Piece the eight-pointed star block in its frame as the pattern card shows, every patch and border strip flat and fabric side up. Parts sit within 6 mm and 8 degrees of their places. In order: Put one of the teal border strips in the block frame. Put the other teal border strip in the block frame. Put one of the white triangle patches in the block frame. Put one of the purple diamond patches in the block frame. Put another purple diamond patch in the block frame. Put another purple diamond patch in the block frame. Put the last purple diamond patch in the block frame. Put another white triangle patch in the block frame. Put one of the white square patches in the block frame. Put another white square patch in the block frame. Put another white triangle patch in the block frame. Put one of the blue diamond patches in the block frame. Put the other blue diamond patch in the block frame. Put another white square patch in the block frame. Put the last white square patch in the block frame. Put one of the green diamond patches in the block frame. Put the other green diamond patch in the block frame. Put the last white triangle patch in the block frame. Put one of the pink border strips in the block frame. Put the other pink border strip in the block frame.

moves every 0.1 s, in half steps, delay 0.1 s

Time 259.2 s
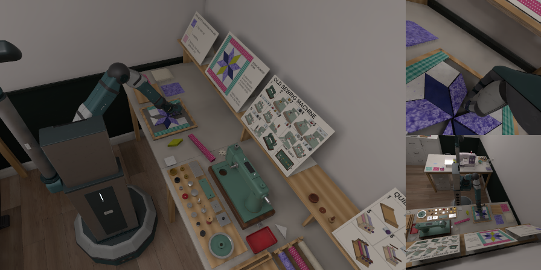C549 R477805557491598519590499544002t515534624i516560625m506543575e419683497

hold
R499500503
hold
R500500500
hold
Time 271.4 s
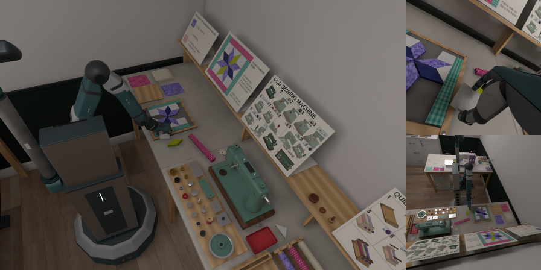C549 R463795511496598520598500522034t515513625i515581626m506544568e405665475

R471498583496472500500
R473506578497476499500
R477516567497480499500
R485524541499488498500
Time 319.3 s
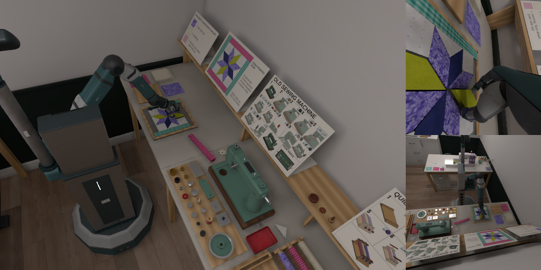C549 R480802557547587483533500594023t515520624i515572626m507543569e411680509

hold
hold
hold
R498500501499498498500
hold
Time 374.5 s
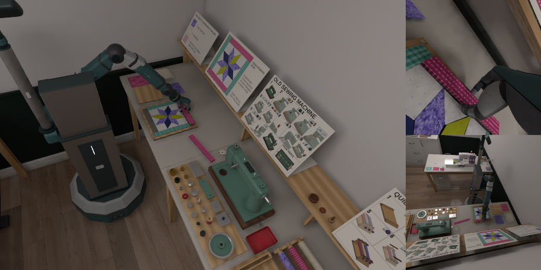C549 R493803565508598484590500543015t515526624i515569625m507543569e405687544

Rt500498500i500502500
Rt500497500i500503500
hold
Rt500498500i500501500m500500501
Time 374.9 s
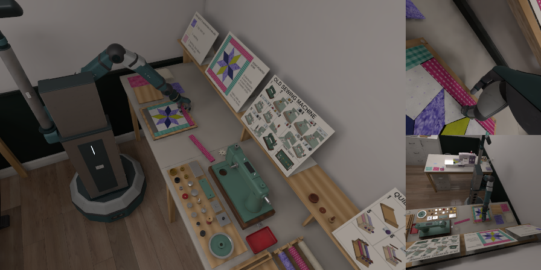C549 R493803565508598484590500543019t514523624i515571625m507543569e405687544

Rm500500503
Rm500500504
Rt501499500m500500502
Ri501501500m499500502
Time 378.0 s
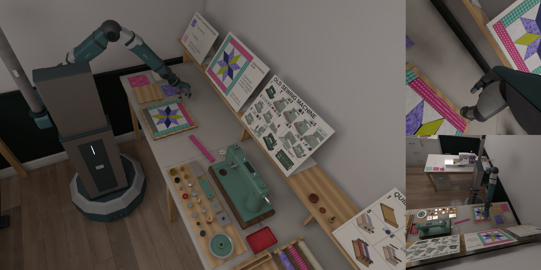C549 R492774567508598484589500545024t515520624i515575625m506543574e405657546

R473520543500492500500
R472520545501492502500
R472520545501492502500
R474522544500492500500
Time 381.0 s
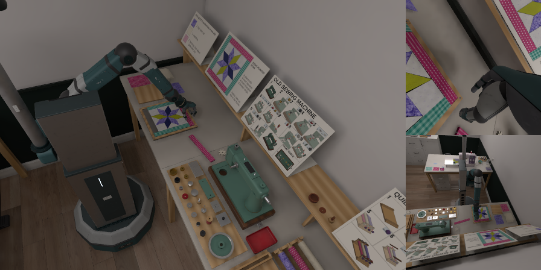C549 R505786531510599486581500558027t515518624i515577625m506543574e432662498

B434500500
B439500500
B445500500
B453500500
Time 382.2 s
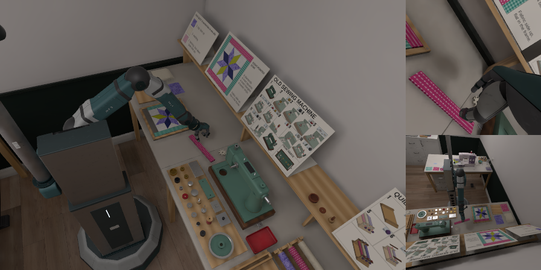C549 R522786494510599486581500558027t515518624i515577625m506543574e448662462

R500506500
R499514503
R501524502
R501528502500500500500
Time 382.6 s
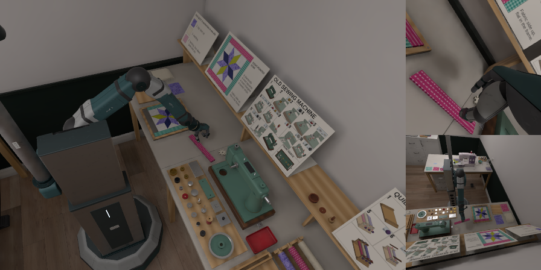C549 R522789495510599486581500558027t515518624i515577625m506543574e449664463

R501532502
R499532503
R498534501
R500534500
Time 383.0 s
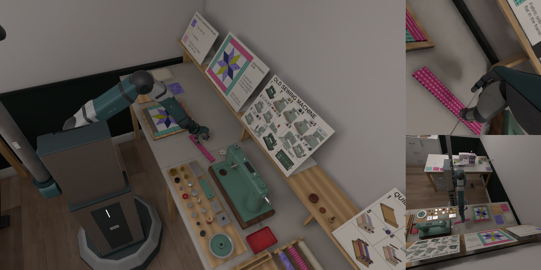C549 R522796495510599486581500558027t515518624i515577625m506543574e452669464

R500534500
R500530500
R498530501
R498528501
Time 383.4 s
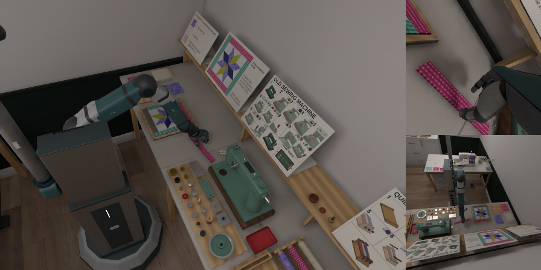C549 R522802495509599486581500558027t515518624i515577625m506543574e455674465

R500522500
R500514500
hold
R500502500
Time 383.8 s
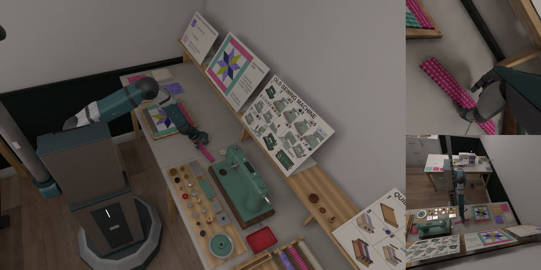C549 R522806495510599486581500559027t515518624i515577625m506543574e456676466

R500500500
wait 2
R498504501
R496510500t500506500i500495500
hold
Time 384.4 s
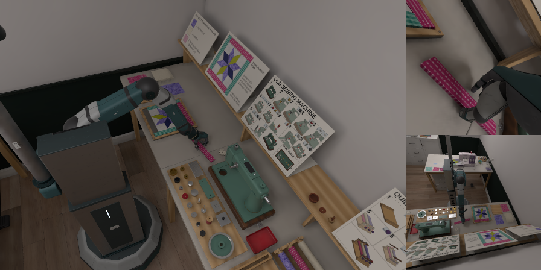C549 R521807495510599486581500559025t515519624i515576625m506543574e456677466

Rt500506500i500495500
R500500500t500505500i500495500
Rt500504500i500495500
Rt500504500i500495500
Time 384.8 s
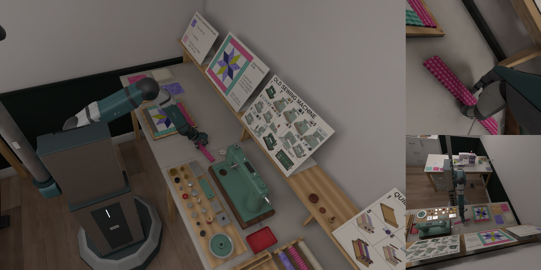C549 R521807495510599486581500559016t515525625i515570626m506543574e456677466

Rt500501500i500499500
Rt500504499i500496499m500500499
Rm501500497
Rt500505499i500494499
Rm500500497
Rm500500497
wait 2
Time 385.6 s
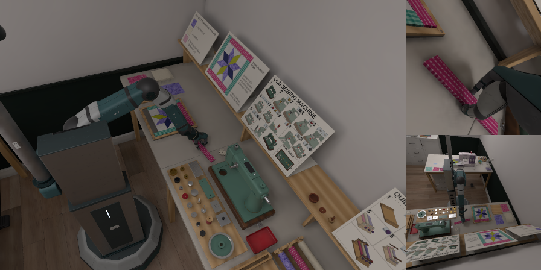C549 R521807495510599486581500559015t515526625i515568626m507543569e456677466

R500496500
R500490500
R500484500
R500480500
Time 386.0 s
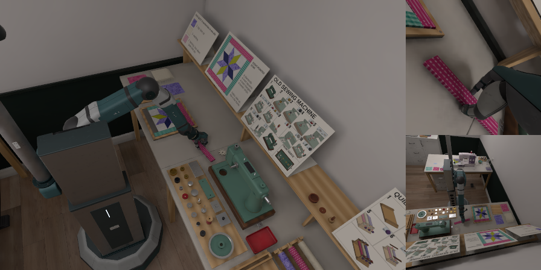C549 R521805495510599486581500559015t515526625i515568626m507543569e456676465

R500476500
R500476500
R500476500
R500476500
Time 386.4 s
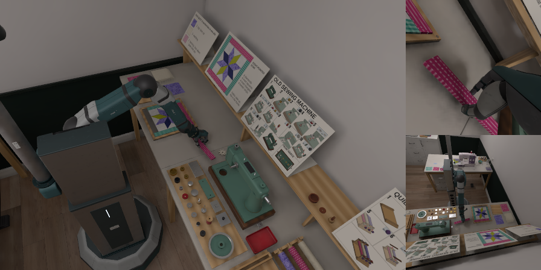C549 R521801495510599486581500559015t515526625i515568626m507543569e454672465

R500478500
R500476500
R497478499
R498480501
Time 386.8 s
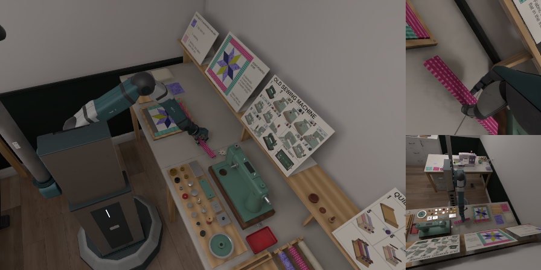C549 R521796495510599486581500559015t515526625i515568626m507543569e452668464

R500484500
R500490500
hold
hold
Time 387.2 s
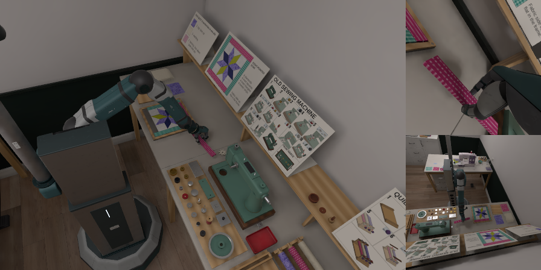C549 R521794495510599486581500559015t515526625i515568626m507543569e451667464

hold
B502500500
B510500500
B521500500
B532500500
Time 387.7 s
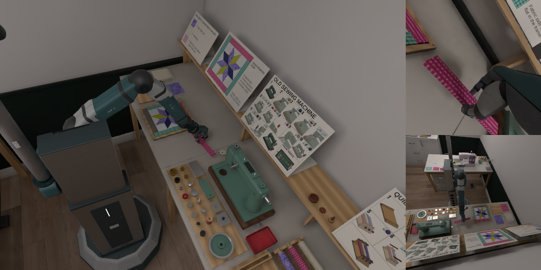C549 R520794498509599486581500559015t515526625i515568626m507543569e449667467

B541500500
B550500500
B558500500
B565500500
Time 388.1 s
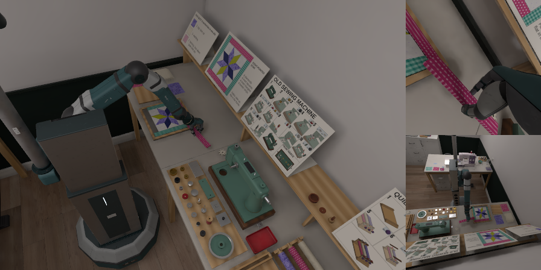C549 R511794517510599486581500559015t515526625i515568626m507543569e441667485

B568500500
B570500500
B570500500
B569500500
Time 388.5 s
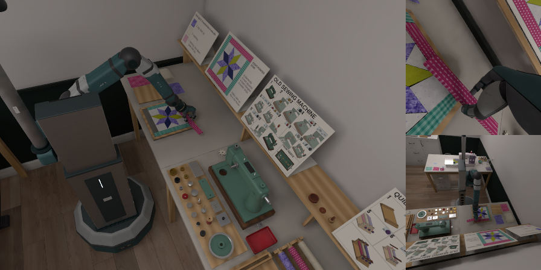C549 R499794543510599486581500559015t515526625i515568626m507543569e429667512

B565500500
B559500500
B552500500
B544500500
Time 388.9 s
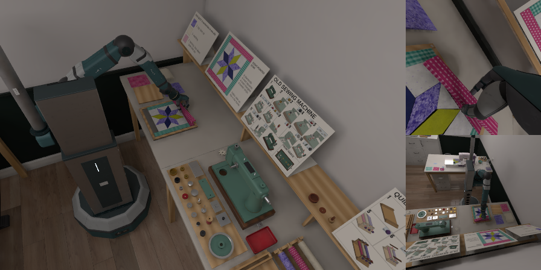C549 R489794566510599486581500559015t515526625i515568626m507543569e419667534

B535500500
B523500500
B512500500
hold
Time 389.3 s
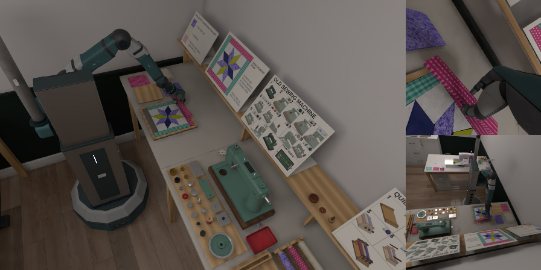C549 R484794576510599486581500559015t515526625i515568626m507543569e414667544

hold
hold
hold
R493500494
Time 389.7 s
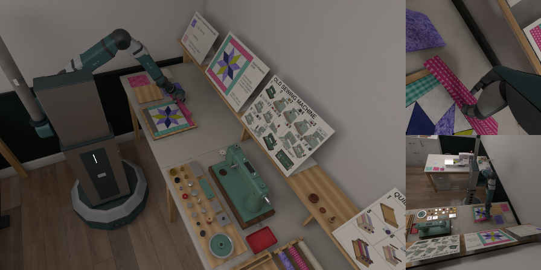C549 R484794576510599486581500559015t515526625i515568626m507543569e414667544

R484500488500502500500
R472498482
R464500479501502502500
R459500477501504502500
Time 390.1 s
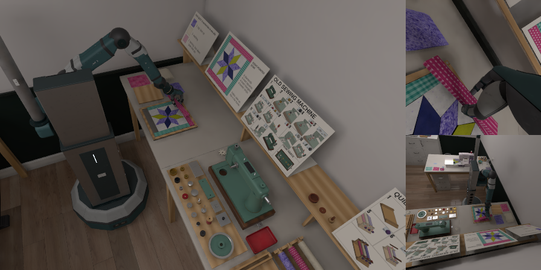C549 R479794572509599486582500558015t515526625i515568626m507543569e413664543

R456500474503504501500
R456500474
R458500475501504502500t499505499i501495499
R460502474501504502500
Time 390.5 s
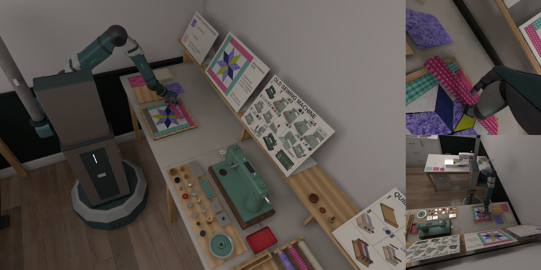C549 R470794567508599487583500555014t515526625i515568626m507543569e411660541

R460502474501504502500
R460500474501504502500
R459500472501504502500
R457500473500504500500
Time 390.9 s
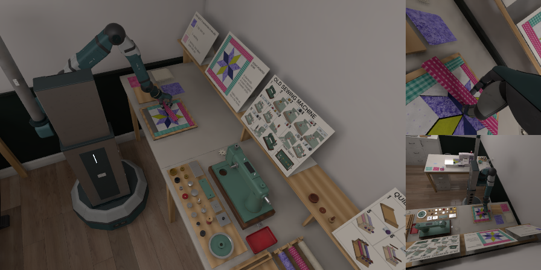C549 R461794562507599488585500553014t514526624i515568626m507543569e409657540

R458502475502504499500
R456502476501504502500
R458502475501504502500
R458500475501504502500
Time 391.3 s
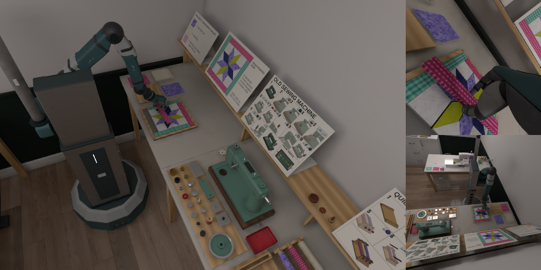C549 R453794557507599489586500550014t514526624i515568626m507543569e408655538

R458500475501504502500
R459502472501504502500
R459502472500506500500
R459502472503506501500
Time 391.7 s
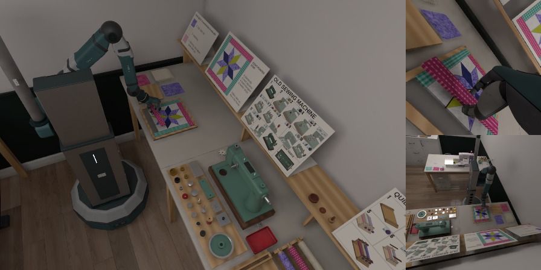C549 R444794551506599489588500548014t514526624i515568626m507543569e407654536

R459504472501506502500t501505499
R466514478
R478524484500502500500
R490526491
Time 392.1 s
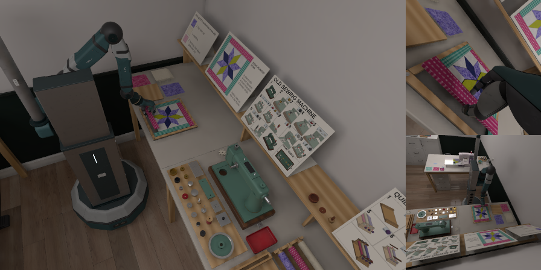C549 R437797547505599490589500545014t514526624i515568626m507543569e409656536

R497522497
hold
R500504500
hold
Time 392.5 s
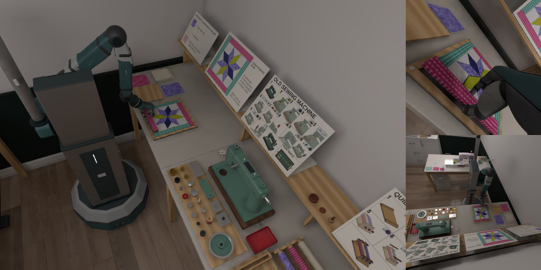C549 R436800546505599490589500545014t514526624i515568626m507543569e412659536

hold
R502500499500502500500
R501500497503504501500
R501502497503506501500
R502502499503504501500
hold
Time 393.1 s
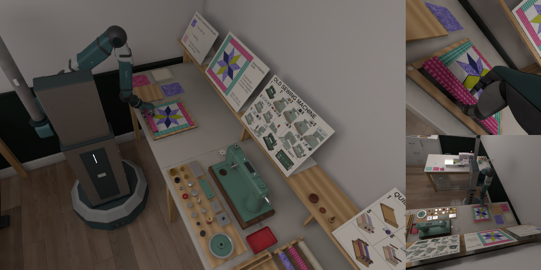C549 R437800546504600491591500542014t514526624i515568626m507543569e412659536

hold
hold
Rt502505499
R500502500
R500506500
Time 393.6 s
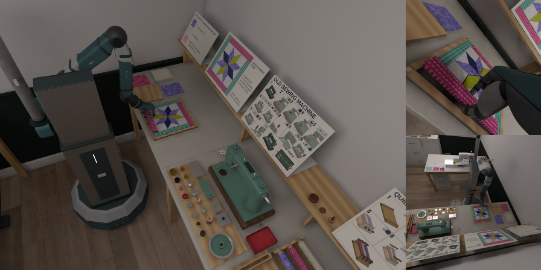C549 R437800546504600491591500542014t515526625i515568626m507543569e412659536

R500508500
R500508500
R500506500500502500500
R500506500
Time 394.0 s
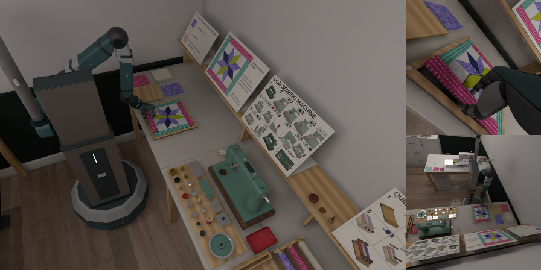C549 R437802546504600491591500542014t516526625i515568626m507543569e413661536

hold
R500502500500500500500
hold
hold
R500500500497498499500
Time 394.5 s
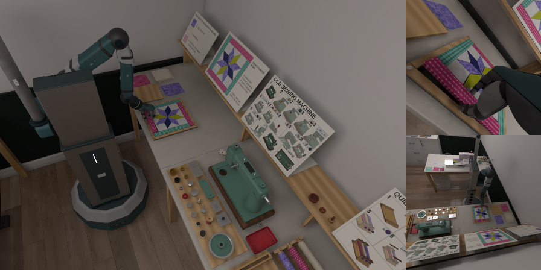C549 R437803546504600492591500541014t516526625i515568626m507543569e414662536

R500500500497496499500
R500498500497494499500
R500498500497494499500
Rt499505499
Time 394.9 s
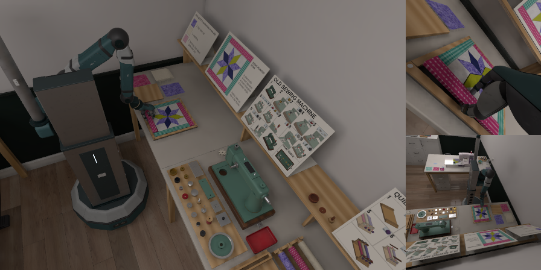C549 R437802546505599490590500544014t516526625i515568626m507543569e414662536

hold
R500500500500500500500
hold
hold
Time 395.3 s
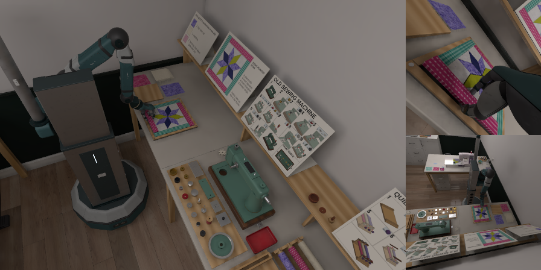C549 R437802546505599489589500545014t515526624i515568626m507543569e414662536

hold
hold
hold
R500500500502502499500
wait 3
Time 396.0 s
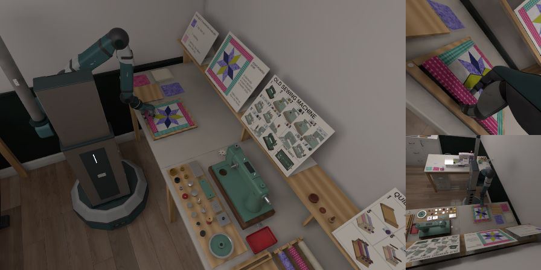C549 R437802546506599490590499544014t515526624i515568626m507543569e414662536

hold
R501500502
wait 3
Rt500502500i500498500
Rt500501500i500499500
Rt500498500i500502500
Rt500496500i500504500
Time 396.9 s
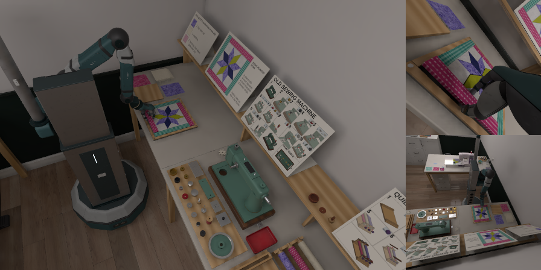C549 R437803546506599490590499544016t515525625i515570626m507543569e414662537

hold
Rt500497500m500500502
Rm500500503
Rm500500504
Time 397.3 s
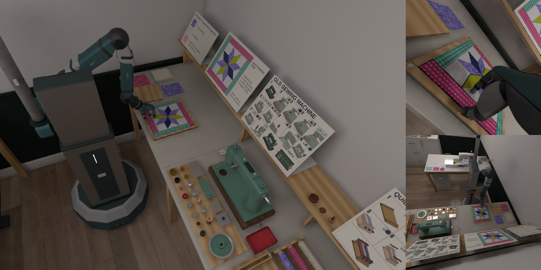C549 R437802546506599490590499544021t515521625i515573626m507543570e414662537

Ri500499500m500500503
hold
Rm500500502
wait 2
R501490502
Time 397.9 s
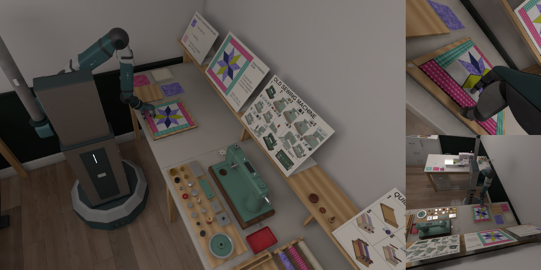C549 R437802546506599490590499544021t515521625i515572626m507543574e414662537

R501478502
R500464500
R499454503
R496450511500496500500
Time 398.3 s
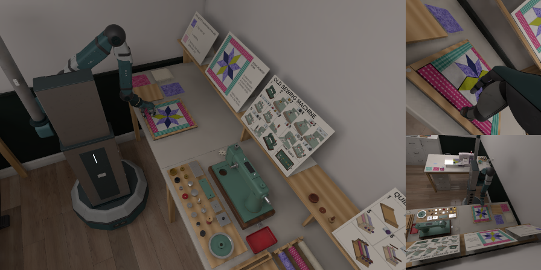C549 R437796547506599490590499544021t515521625i515572626m507543574e409655535

R493452518498494501500t501496500i500505500
R489458529499490503500t501484500i500516500
R486464539501488502500t500473500i500527500
R484468544500486500500t500472498i500527498
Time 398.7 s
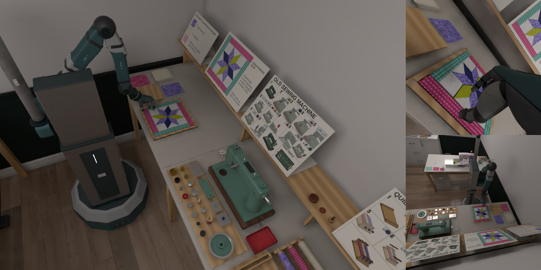C549 R435787552506599490587500550045t515506626i515590627m507543574e399647536

R483472547500486500500
R482472547500486500500
R480470548500486500500
R480470548500486500500
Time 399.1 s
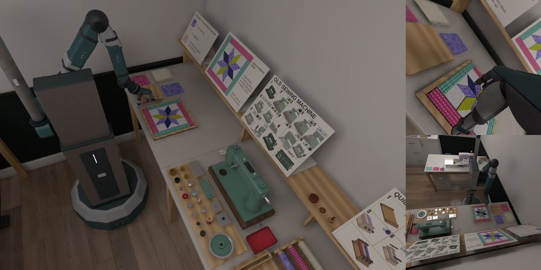C549 R432781561507599491581500559070t515488623i515603624m507543574e391642538

R479472546500486500500
R479472546500486500500
R480470548500486500500
R480470548500486500500
